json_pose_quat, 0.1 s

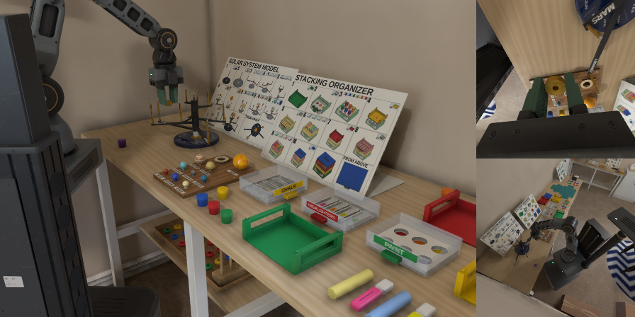R 289 -302 960, 0 0 -100, 62 -79 0, 28. Base. Camera -1048 -607 1285, 93 6 -37, 5 -100 -2
{"arm": {"position": [0.289, -0.302, 0.960], "rotation": [0.000, 0.945, 0.328, -0.001], "gripper": 0.028}, "base": [0.000, 0.000, 0.000]}

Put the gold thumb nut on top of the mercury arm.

{"arm": {"position": [0.310, -0.309, 0.973], "rotation": [0.000, 0.918, 0.397, 0.000], "gripper": 0.025}}
